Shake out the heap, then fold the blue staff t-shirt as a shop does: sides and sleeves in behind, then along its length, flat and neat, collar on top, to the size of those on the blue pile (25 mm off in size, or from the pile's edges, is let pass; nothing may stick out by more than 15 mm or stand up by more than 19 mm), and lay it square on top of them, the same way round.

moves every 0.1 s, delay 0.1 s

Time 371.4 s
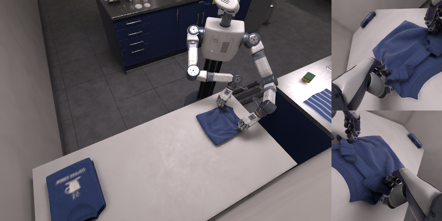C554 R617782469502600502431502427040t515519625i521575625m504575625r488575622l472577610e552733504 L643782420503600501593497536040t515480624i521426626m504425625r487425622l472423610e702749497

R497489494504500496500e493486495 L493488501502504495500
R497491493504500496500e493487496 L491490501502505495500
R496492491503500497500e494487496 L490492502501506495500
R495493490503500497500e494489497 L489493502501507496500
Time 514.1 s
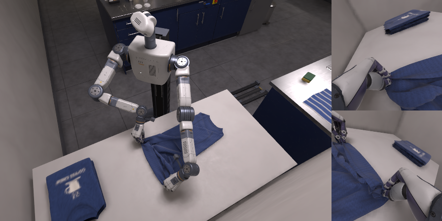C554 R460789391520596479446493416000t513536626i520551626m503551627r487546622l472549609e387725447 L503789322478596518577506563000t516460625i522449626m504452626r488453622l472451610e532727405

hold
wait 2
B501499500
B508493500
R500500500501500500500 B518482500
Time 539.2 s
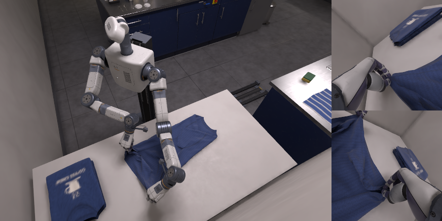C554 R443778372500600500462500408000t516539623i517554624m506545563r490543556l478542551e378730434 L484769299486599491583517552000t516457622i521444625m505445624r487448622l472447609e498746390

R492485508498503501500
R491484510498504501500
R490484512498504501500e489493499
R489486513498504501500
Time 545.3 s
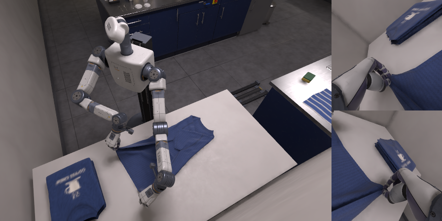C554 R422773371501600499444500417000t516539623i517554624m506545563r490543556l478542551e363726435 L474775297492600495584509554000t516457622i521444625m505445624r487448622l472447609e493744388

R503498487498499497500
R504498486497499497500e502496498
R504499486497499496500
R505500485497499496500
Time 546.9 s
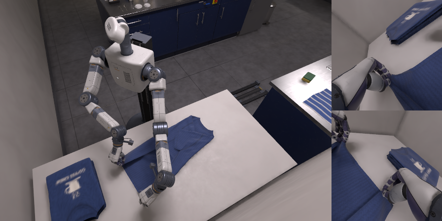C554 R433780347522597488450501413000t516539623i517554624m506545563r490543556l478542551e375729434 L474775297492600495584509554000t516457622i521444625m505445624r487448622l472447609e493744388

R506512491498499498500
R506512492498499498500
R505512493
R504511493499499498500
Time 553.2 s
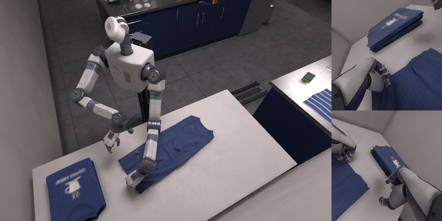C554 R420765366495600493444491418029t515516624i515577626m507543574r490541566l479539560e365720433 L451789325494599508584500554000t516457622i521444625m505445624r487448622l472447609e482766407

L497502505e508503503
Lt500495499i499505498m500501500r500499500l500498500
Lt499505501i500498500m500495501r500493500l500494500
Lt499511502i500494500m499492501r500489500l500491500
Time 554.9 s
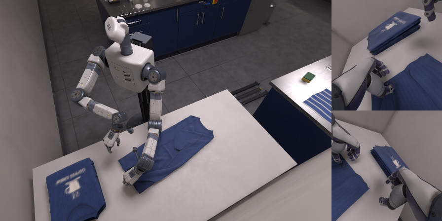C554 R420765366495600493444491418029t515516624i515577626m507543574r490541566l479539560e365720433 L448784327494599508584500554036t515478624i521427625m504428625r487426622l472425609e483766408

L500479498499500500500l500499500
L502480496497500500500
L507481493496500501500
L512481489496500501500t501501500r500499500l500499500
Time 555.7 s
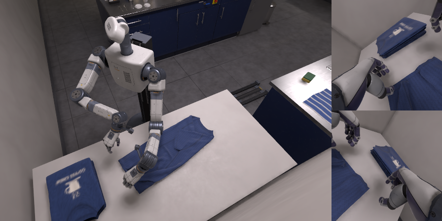C554 R420765366495600493444491418029t515516624i515577626m507543574r490541566l479539560e365720433 L454768321493600501584505554042t515482624i521425625m504425625r487424622l472422609e486760401

L522494483496500500500
L519496485497500500500
L511498491498500500500
hold
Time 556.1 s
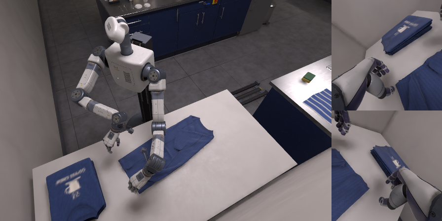C554 R420765366495600493444491418029t515516624i515577626m507543574r490541566l479539560e365720433 L463765314493600496584508553044t515482624i521424625m504424625r487424622l472422609e491756397

hold
hold
L500500505499496501500t500499500i500501500m500501500
L501501509498492502500m500501500r500501500l500501500e495515513
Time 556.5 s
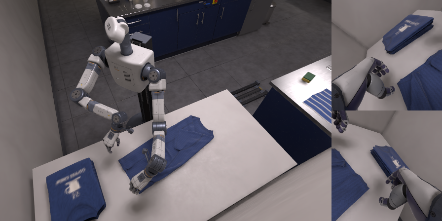C554 R420765366495600493444491418029t515516624i515577626m507543574r490541566l479539560e365720433 L464765313493600495584509554044t515482624i521424625m504424625r487424622l472422609e491756397

L501501513497489502500t500495500i500503500
L501501515496488502500t499500500i499500500r500502500l500502500
L502502517496487502500t500495500i500502500m500502500
L503504518496485503500t500499500i500502500m500503500r500502500l500502500
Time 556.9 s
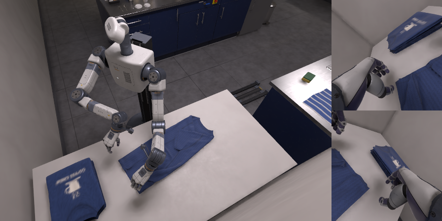C554 R420765366495600493444491418029t515516624i515577626m507543574r490541566l479539560e365720433 L464765318491599489574514565040t515480624i521425625m504425625r487425622l472423609e489763404

L505505518496483503500t500496500m500501500
L506507518496483503500t500499500i500502500m500502500r500502500l500502500e500521533
L506508518495483503500t500496500i500502500m500501500e507519534
L507509517495482503500t500499500i500502500m500503500r500502500l500502500e511518535
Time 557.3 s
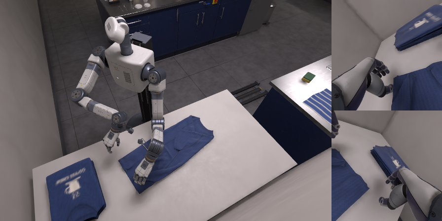C554 R420765366495600493444492418029t515516624i515577626m507543574r490541566l479539560e365720433 L466767325490598481557521580034t515477624i521428625m504427625r487427622l472425609e488772416

L508510516495482503500t500496499i500502500m500501500e511516535
L509512515495482503500t499500500i500502500m500503500r500502500l500502500e511514535
L509513514495482503500t500497500m500501500e510512534
L509514512495482503500t500501500i500502500m500503500r500502500l500502500e508510533
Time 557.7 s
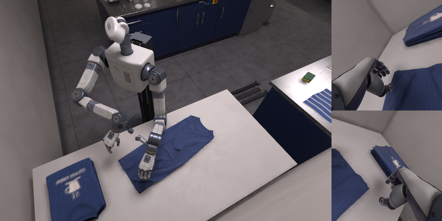C554 R420765366495600493444491418029t515516624i515577626m507543574r490541566l479539560e365720433 L470772331492595471534530589029t515474624i521431625m504430625r487430622l472427609e492779430

L510514510495483503500t500497500i500502500m500501500e506508530
L511515508495484503500t500501500i501500500m500499500r500502500l500502500e506506529
L510520507496486502500t500496500i500502500m500501500e505505528
L510524506496487501500t500501500i500499500m499500500l500502500e506504527
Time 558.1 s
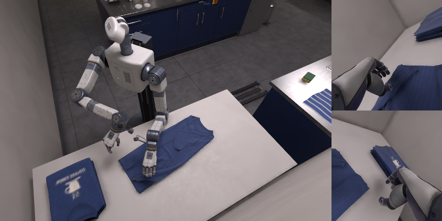C554 R420765366495600493444491418029t515516624i515577626m507543574r490541566l479539560e365720433 L474777335496593463511537592027t515473624i521432625m504431625r487432622l472429609e494782443

L509529506496488500500t500497500i500502500m500501500r500501500e510503525
L507529505496490500500t500502500i500501500m500502500e512501521
L504520503i500501500e509500513
Lm500501500e504500505
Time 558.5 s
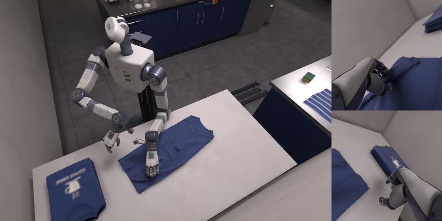C554 R420765366495600493444491418029t515516624i515577626m507543574r490541566l479539560e365720433 L477788337501591458497542591024t515472624i521434625m504433625r487433622l472431609e498783453

hold
L500500500
hold
Le509498498
Le525495493
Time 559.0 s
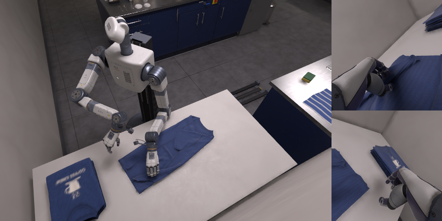C554 R420765366495600493444491418029t515516624i515577626m507543574r490541566l479539560e365720433 L477789337502591458496542591025t515473624i521434625m504433625r487433622l472431609e499783454

Le538491489
Le542488486
Le542485484
Le540483482
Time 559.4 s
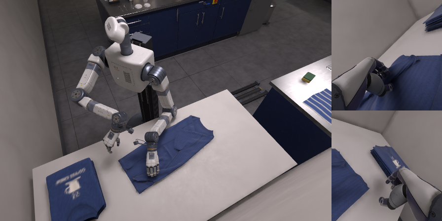C554 R420765366495600493444491418029t515516624i515577626m507543574r490541566l479539560e365720433 L477789337502591458496542591025t515473624i521434625m504433625r487433622l472431609e511780451

Le538480481
Le536478480
Le535475478
Le526480482
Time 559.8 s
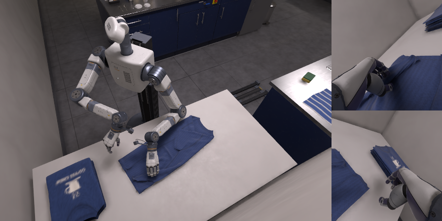C554 R420765366495600493444491418029t515516624i515577626m507543574r490541566l479539560e365720433 L477789337502591458496542591025t515473624i521434625m504433625r487433622l472431609e527773444

hold
hold
L500500500500500500500i500501500m500501500r500502500l500501500
Lt500498500r500506500l500506500
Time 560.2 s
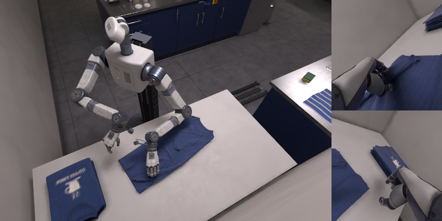C554 R420765366495600493444491418029t515516624i515577626m507543574r490541566l479539560e365720433 L477789337502591458496542591025t515473624i521434625m504433625r487433622l472431609e534768439

L501501501t501493498i500503499m500502499
Lt500499500i500501500m500501500r500504500
Lt500496499i500503499m500501499l501502500
L500500500t500492498i500505499m500502499
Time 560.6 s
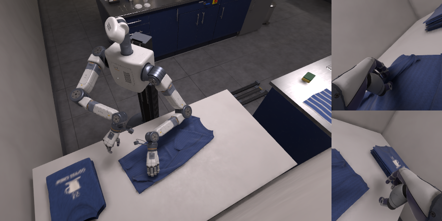C554 R420765366495600493444491418029t515516624i515577626m507543574r490541566l479539560e365720433 L478789337502591458496542591020t515470623i521436625m504435625r487439622l472437609e534768440

Lt500501500i500499500m500499500
Lt500499500i500500501m500501500r500501500
Lt500504502i500498501m500498501
Lt500496500i500502500m500500501
Lt500500501i500501500m500503501r500498500l500498500
L500501500t500499500i500502500m500501500r500501500l500501500
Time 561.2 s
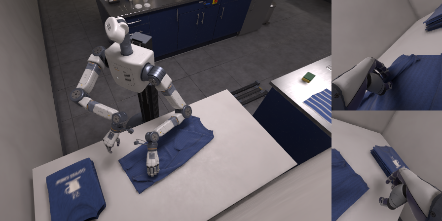C554 R420765366495600493444491418029t515516624i515577626m507543574r490541566l479539560e365720433 L478789337502591458496542591017t515467624i521437625m504435625r487440622l473438609e534768440

Lt500500501i500503500m500504500r500501500
L501501500t500498500i500501500m500501500r500503500l500504500
Lt500493498i500503499m500502499r500503500
Lt500498500i500501500m500501500r500503500l500503500
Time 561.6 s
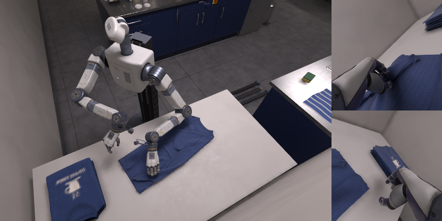C554 R420765366495600493444491418029t515516624i515577626m507543574r490541566l479539560e365720433 L478790337502591458496542591012t515466624i521440625m504438625r487441622l473439609e534768440

Lt500495499i500503500m500502500
Lt501492497i500505498m500503499
L500500499t501489496i500506498m500504499r500502500l500502500
Li500505498
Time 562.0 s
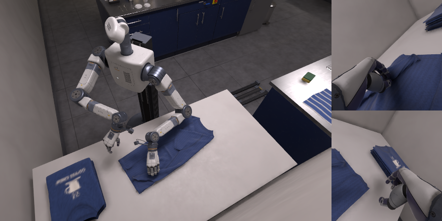C554 R420765366495600493444491418029t515516624i515577626m507543574r490541566l479539560e365720433 L478790337502591458496542591002t516459622i521444624m504440625r487444622l473442609e534768440

L500501500
Li499505499
hold
Lt501493498m500501500r500501500
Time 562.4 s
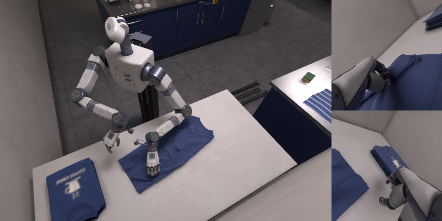C554 R420765366495600493444491418029t515516624i515577626m507543574r490541566l479539560e365720433 L478790337502591458496542591000t515458622i521444624m504443624r487445622l473444609e534768440

Ll500501500
Li500506498m500502499
Lt501492497r500501500l500501500
Ll500501500
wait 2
L500497501
L499494503
L498492504
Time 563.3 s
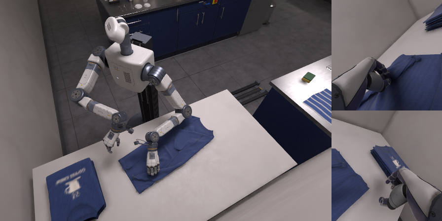C554 R420765366495600493444491418029t515516624i515577626m507543574r490541566l479539560e365720433 L478789338502591458496542591000t515457622i521444625m504444624r487447622l472445609e534768440

L497493505
L496495505e501499499
L495498507e500500501
L494500508e498502503
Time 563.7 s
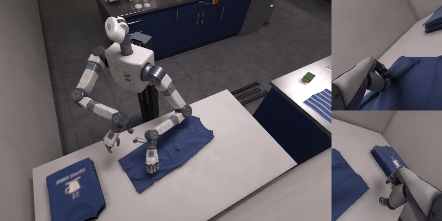C554 R420765366495600493444491418029t515516624i515577626m507543574r490541566l479539560e365720433 L477787340502591458496542591000t515457622i521444625m504444624r487447622l472445609e534767440

L493500509e497503504
L493500509
L494500509
L494500508
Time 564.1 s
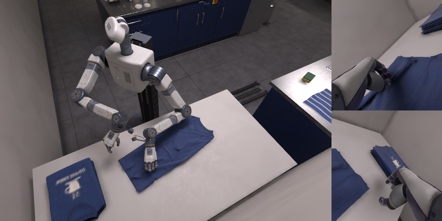C554 R420765366495600493444491418029t515516624i515577626m507543574r490541566l479539560e365720433 L474787343502591458496542591000t515457622i521444625m504444624r487447622l472445609e533768441

L495500507
L496500505
hold
hold
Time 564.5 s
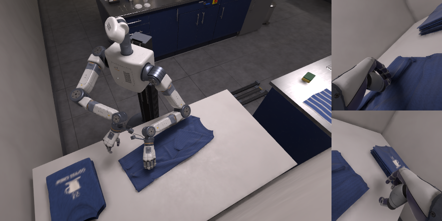C554 R420765366495600493444491418029t515516624i515577626m507543574r490541566l479539560e365720433 L472787346502591458496542591000t515457622i521444625m504444624r487447622l472445609e532769443

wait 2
L500498499
L501496498
L501496496
L502498495
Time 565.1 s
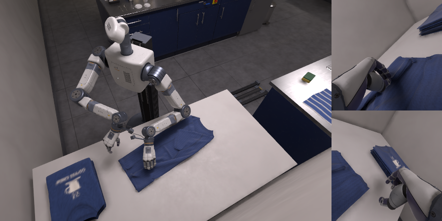C554 R420765366495600493444491418029t515516624i515577626m507543574r490541566l479539560e365720433 L472786345502591458496542591000t515457622i521444625m504444624r487447622l472445609e532769442

L502500494
L503502494
L503504494
L503506493
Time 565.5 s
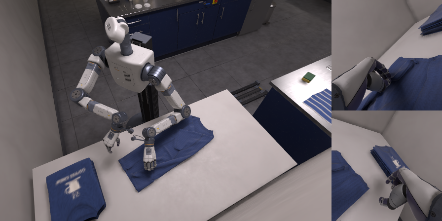C554 R420765366495600493444491418029t515516624i515577626m507543574r490541566l479539560e365720433 L473786343502591458496542591000t515457622i521444625m504444624r487447622l472445609e532769441

L503508493
L503508495m500501500
L502506497t501496499i499504499r500499500l500499500
Lt500505501i500498500m500496501r500493500l500494500
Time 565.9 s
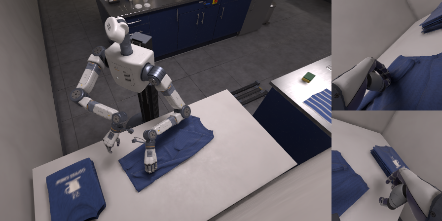C554 R420765366495600493444491418029t515516624i515577626m507543574r490541566l479539560e365720433 L474789341502591458496542591000t515457622i521444625m504444624r487447622l472445609e532769441

Lt500511502i500494500m500494501r500492499l499491500
Lt500512502i500493500m500494501r500492500l499492500
Ll500495500
Lt500507500i500494500m500495500r500494500l501494500
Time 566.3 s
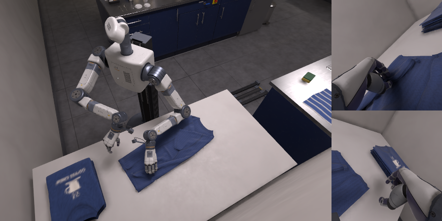C554 R420765366495600493444491418029t515516624i515577626m507543574r490541566l479539560e365720433 L474789340502591458496542591015t515468624i521438625m504438625r487438621l472436609e532769441

L500498500r500495500l501495500
L500495500t500505500i500495500m500495500r500494500l500494500
L500491501t500504500i500496500m500495500r500495500l500496500
L500487502r500497500l500497500
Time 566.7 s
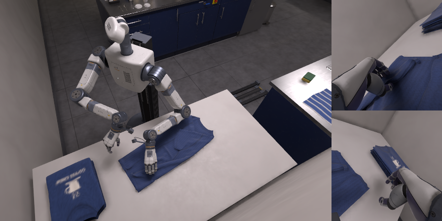C554 R420765366495600493444491418029t515516624i515577626m507543574r490541566l479539560e365720433 L474788340502591458496542591027t515474624i521432625m504433625r487431622l472430609e532769441

L501481502e506494493
L504475503
L508473504502501500500
L512475505505503500500
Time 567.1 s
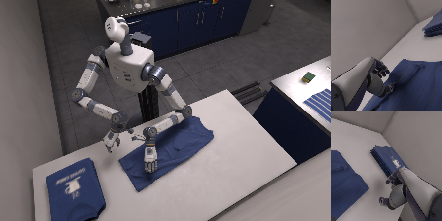C554 R420765366495600493444491418029t515516624i515577626m507543574r490541566l479539560e365720433 L475780342502591458496542591031t515476624i521430625m504430625r487430622l473428609e534767439

L516478507509506499500
L520481510511507499500
L522485513512508499500
L522489515512507500500
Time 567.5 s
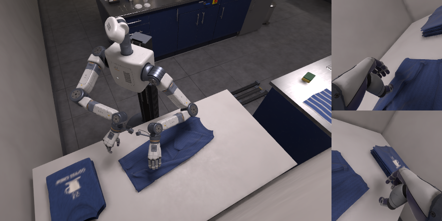C554 R420765366495600493444491418029t515516624i515577626m507543574r490541566l479539560e365720433 L482772345499595469504531595031t515476624i521430625m504430625r487430622l473428609e543759436

L521493514510506500500
L518496513508505499500e520479508
L511498508505504499500
hold
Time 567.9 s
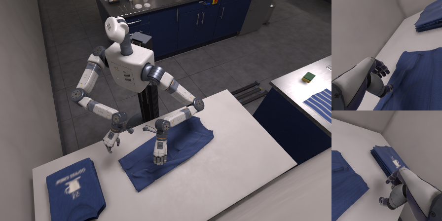C554 R420765366495600493444491418029t515516624i515577626m507543574r490541566l479539560e365720433 L490769352498598482512518598031t515476624i521430625m504430625r487430622l473428609e553749438

L501500500
hold
hold
R500498500 L500498500
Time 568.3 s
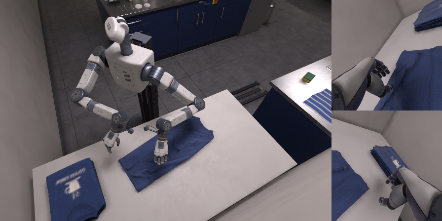C554 R420765366495600493444491418029t515516624i515577626m507543574r490541566l479539560e365720433 L490769352498598483513517598031t515476624i521430625m504430625r487430622l473428609e554747439

R500493500e500493500 L500494500e499494500
R500486500e500485500 L500486499e499487500
R500479500e500479500 L500479500e500480500
R500474501e499476500 L500474500e501477498
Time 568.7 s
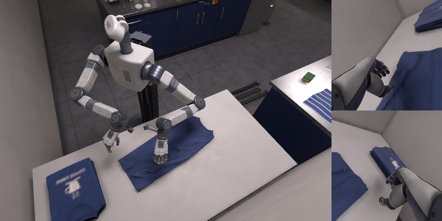C554 R420762366495600493444491418029t515516624i515577626m507543574r490541566l479539560e365717433 L490766352498599483513517598031t515476624i521430625m504430625r487430622l473428609e554745439

R500473501e499476500 L500473500e501476498
R500476500e500477500 L500476500e500477499
R500479500e500478500 L500479500e500478501
R500478500e500478500 L500478500e500478500
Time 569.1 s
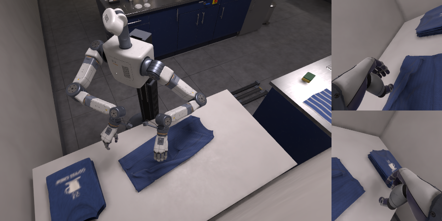C554 R420751367495600493444491418029t515516624i515577626m507543574r490541566l479539560e365708433 L490755352498598483513517598031t515476624i521430625m504430625r487430622l473428609e554735438

R500477500e500478500 L500477500e500478500
R500478500e500478500 L500478500e500478500
R500479500e500478500 L500479500e500479501
R500479500e500478500 L500479500e500478501
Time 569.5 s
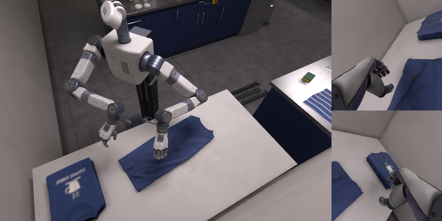C554 R420742367495600493444491418029t515516624i515577626m507543574r490541566l479539560e365699433 L490746352498598483513517598031t515476624i521430625m504430625r487430622l473428609e554726438

R500477500e500477500 L500477500e500477500
R500480500e500479500 L500480500e500478501
R500486500e500483501 L500486500e499482503
Re500491501 Le499490502
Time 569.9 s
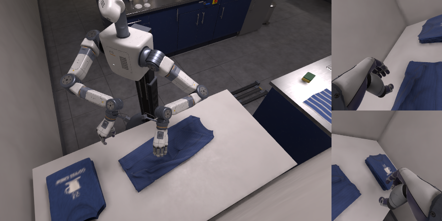C554 R420733367495600493444491418029t515516624i515577626m507543574r490541566l479539560e365690433 L490737352498598483513517598031t515476624i521430625m504430625r487430622l473428609e554717438

hold
hold
hold
hold
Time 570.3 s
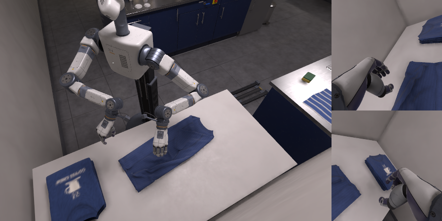C554 R420733366495600493444491418029t515516624i515577626m507543574r490541566l479539560e365688433 L490737352498599483513517598031t515476624i521430625m504430625r487430622l473428609e554715439

hold
L506504509m500501500
L512510518i500498500m500499500r500501500l500501500
L518515526499500501500t500495499i500501500m500501500
L520517530499501501500t500499500
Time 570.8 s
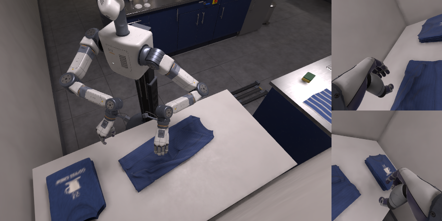C554 R420733366495600493444492418029t515516624i515577626m507543574r490541566l479539560e365688433 L492738355498599483513517598031t515476624i521429625m504430625r487430622l472428609e555716444

L522519533499501500500t500497500i500501500
L522521536499501500500t500501501i500501501m500501501r500501500l500501500
L523523539499501500500t500498500i500501500m500501500
L524525540499501500500t500501500i500502500e498486565
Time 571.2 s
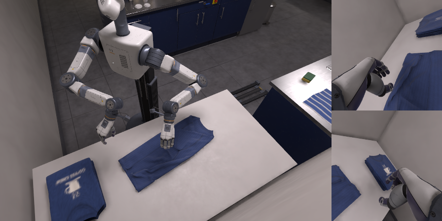C554 R420733367495600493444491418029t515516624i515577626m507543574r490541566l479539560e365688433 L500746368497598481514519597028t515473624i521430625m504431625r487431622l472429609e556717466

L524525542499501500500m500501500e495482564
L523526543499501500500t500501500i500499500r500501500l500501500e483487566
L521526543t500495500i500501500m500501500e470495565
L520526542t500501500i500499500e464496560
